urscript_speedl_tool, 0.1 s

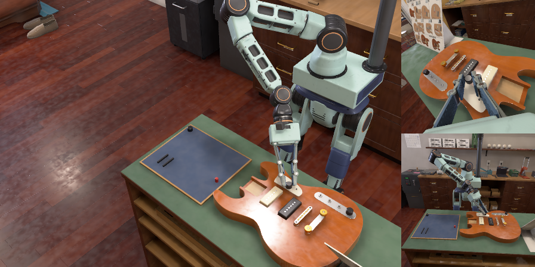R 210 1157 1029, 2 60 -80, -100 1 -2, 21. Base. Camera 2097, -5 67 74, 100 7 0

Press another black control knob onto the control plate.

speedl(in_tool([0.075, -0.196, 0.115, 0.38, -0.01, -0.30]), a=5)
rq_move(234)
set_base([0.000, 0.000, 0.00])
